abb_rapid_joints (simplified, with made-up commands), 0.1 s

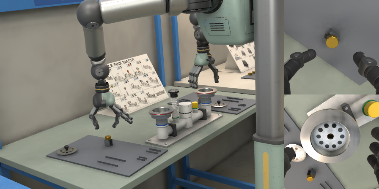R joints 90 47 -116 134 -71 -18 109, 337 -208 184, 0 0 -100, 43 90 -1, 112, tips 0 -66 145, 23 64 147, 0 64 147, -23 63 147. L joints 88 46 -123 94 -55 -4 0, 502 307 103, -1 0 -100, 74 68 0, 54, tips 0 42 145, 23 -103 129, 0 -31 146, -23 -103 129. Torso joints 940. Base. Camera -706 1397 641, 65 -72 -25, -75 -65 -9
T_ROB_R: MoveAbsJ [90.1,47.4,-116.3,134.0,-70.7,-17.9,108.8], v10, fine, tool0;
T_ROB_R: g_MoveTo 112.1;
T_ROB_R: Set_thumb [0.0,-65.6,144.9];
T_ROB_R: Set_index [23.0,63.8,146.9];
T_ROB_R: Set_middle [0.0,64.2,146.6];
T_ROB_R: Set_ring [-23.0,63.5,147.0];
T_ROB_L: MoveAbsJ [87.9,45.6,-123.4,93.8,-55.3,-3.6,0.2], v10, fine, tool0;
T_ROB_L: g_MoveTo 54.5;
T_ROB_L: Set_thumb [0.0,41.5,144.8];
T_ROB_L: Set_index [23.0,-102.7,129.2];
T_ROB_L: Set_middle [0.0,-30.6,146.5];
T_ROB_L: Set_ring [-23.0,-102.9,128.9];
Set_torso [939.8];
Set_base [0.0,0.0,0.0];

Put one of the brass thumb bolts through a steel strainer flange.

T_ROB_R: g_MoveTo 112.0;
T_ROB_R: Set_thumb [0.0,-65.9,145.0];
T_ROB_R: Set_index [23.0,64.1,146.8];
T_ROB_R: Set_middle [0.0,64.1,146.6];
T_ROB_R: Set_ring [-23.0,63.9,146.9];
T_ROB_L: MoveAbsJ [87.8,45.8,-123.4,94.0,-54.9,-4.1,0.1], v20, fine, tool0;
T_ROB_L: g_MoveTo 43.2;
T_ROB_L: Set_thumb [0.0,32.8,144.8];
T_ROB_L: Set_index [23.0,-102.2,129.4];
T_ROB_L: Set_middle [0.0,-28.2,146.4];
T_ROB_L: Set_ring [-23.0,-103.0,129.2];
Set_base [0.1,0.0,0.0];
